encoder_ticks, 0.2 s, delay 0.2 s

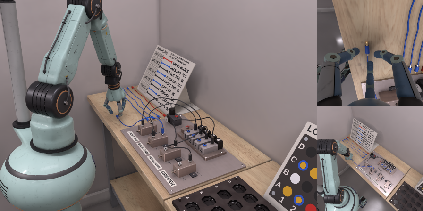R joints -32 33 122 -4 11 79, 383 251 34, 15 12 -98, 73 -69 3, 34, tips 0 -37 147, 17 9 147, -16 10 147. Torso joints 318. Camera -279 -1015 755, 53 73 -44, 81 -59 -2
1685,2420,3434,2000,2172,2944,34,0,-37,147,17,9,147,-16,10,147,318

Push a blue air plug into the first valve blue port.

1697,2440,3399,2112,2231,3196,35,0,-37,147,17,9,147,-15,9,147,318
